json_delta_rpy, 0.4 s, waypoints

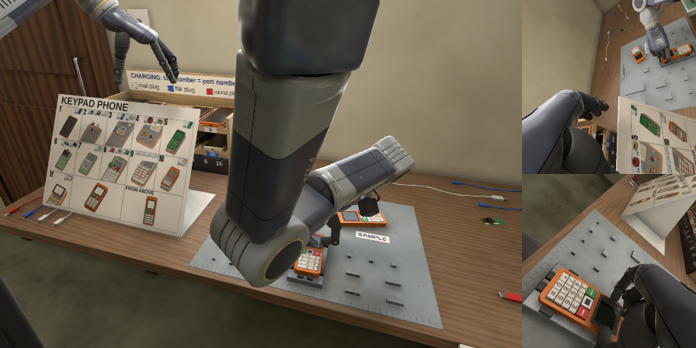R 357 -209 849, -1 0 -100, -1 100 0, 22, tips 17 21 107, 17 71 108, 6 44 64, -10 41 58, -22 41 52. L 429 196 1153, 0 0 -100, -42 91 0, 96, tips 15 12 123, 21 -106 124, 4 -106 125, -13 -107 122, -28 -104 102. Base. Camera -141 -245 1294, 83 25 -49, 29 -96 1

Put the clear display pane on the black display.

{"right": {"position": {"x": -0.1, "y": -0.3, "z": -0.2}, "rotation": {"roll": -0.1, "pitch": 0.0, "yaw": -0.5}, "grip": 0.21, "thumb": {"thumb_x": 0.0, "thumb_y": 0.0, "thumb_z": -1.0}, "index": {"index_x": 0.0, "index_y": -1.0, "index_z": 0.0}, "middle": {"middle_x": 0.0, "middle_y": 0.0, "middle_z": -0.1}, "ring": {"ring_x": 0.8, "ring_y": -0.5, "ring_z": 0.3}, "little": {"little_x": 0.6, "little_y": -0.8, "little_z": 0.6}}, "left": {"position": {"x": 0.3, "y": 0.3, "z": -0.2}, "rotation": {"roll": 0.2, "pitch": -0.3, "yaw": 0.0}}, "base": {"forward": -0.2, "left": -0.1, "turn_left": 0.0}}
